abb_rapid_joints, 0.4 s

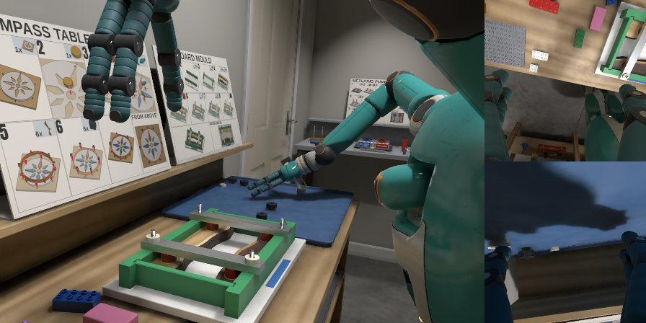R joints 49 109 -79 110 149 20 -124, 480 -555 890, 83 -9 -56, 17 98 10, 126, tips 0 -75 145, 12 74 147, -12 75 147. L joints 116 79 -66 83 -71 116 -54, 470 337 1199, 0 0 -100, 0 -100 0, 126, tips 0 75 145, 12 -74 147, -12 -74 147. Torso joints 458. Base. Camera 298 702 1218, 19 -96 -19, -98 -20 5
T_ROB_R: MoveAbsJ [49.4,109.3,-79.4,109.9,149.3,19.7,-124.4], vmax, fine, tool0;
T_ROB_R: g_MoveTo 126.1;
T_ROB_R: Set_thumb [0.0,-75.1,145.3];
T_ROB_R: Set_index [11.5,73.6,146.8];
T_ROB_R: Set_middle [-11.5,74.6,146.6];
T_ROB_L: MoveAbsJ [115.6,79.2,-66.1,83.3,-71.5,115.8,-54.0], vmax, fine, tool0;
T_ROB_L: g_MoveTo 126.1;
T_ROB_L: Set_thumb [0.0,75.1,145.4];
T_ROB_L: Set_index [11.5,-74.1,146.5];
T_ROB_L: Set_middle [-11.5,-74.1,146.5];
Set_torso [457.9];
Set_base [0.0,0.0,0.0];

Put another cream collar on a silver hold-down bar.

T_ROB_R: MoveAbsJ [51.4,110.3,-77.6,109.8,155.6,16.0,-128.6], vmax, fine, tool0;
T_ROB_R: g_MoveTo 126.0;
T_ROB_R: Set_thumb [0.0,-74.3,145.6];
T_ROB_R: Set_index [11.5,73.8,146.9];
T_ROB_R: Set_middle [-11.5,74.5,146.7];
Set_base [-0.1,-0.2,0.0];
